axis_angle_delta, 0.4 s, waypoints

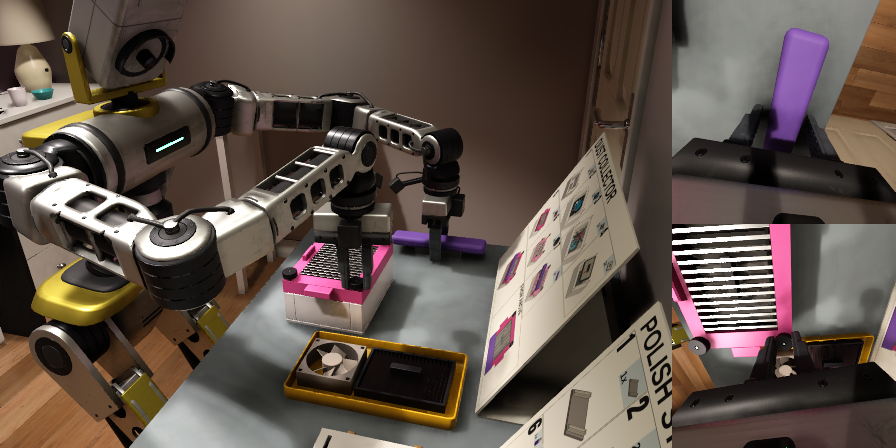R 439 -24 898, 0 1 -100, 98 19 0, 22. L 505 268 815, 0 0 -100, -1 100 0, 58. Base. Camera 710 -734 1351, -35 83 -43, 93 36 -6

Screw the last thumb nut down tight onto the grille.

right position: 0.0 0.0 0.0; rotation: -0.01 0.00 -1.00 0.2; gripper: 3.6
base: 0.0 0.0 0.0
